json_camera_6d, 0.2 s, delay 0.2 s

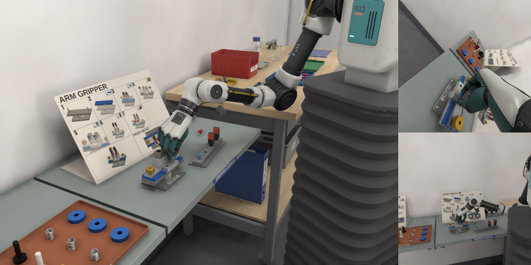R -86 71 1084, -24 87 42, -43 30 -85, 3, tips 16 33 124, 16 58 126, 7 44 71, -10 41 63, -21 40 57. Base. Camera 591, -1 -91 -41
{"arm": {"position": [-0.086, 0.071, 1.084], "rotation": [0.870, 0.391, -0.301, -0.429, 0.296, -0.854], "gripper": 0.003, "thumb": [0.016, 0.033, 0.124], "index": [0.016, 0.058, 0.126], "middle": [0.007, 0.044, 0.071], "ring": [-0.010, 0.041, 0.063], "little": [-0.021, 0.040, 0.057]}, "base": [0.000, 0.000, 0.000]}

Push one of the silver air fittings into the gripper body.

{"arm": {"position": [-0.086, 0.073, 1.085], "rotation": [0.870, 0.391, -0.301, -0.429, 0.296, -0.854], "gripper": 0.001, "thumb": [0.015, 0.034, 0.124], "index": [0.016, 0.056, 0.125], "middle": [0.007, 0.044, 0.072], "ring": [-0.010, 0.041, 0.064], "little": [-0.021, 0.040, 0.058]}, "base": [0.000, 0.000, 0.000]}
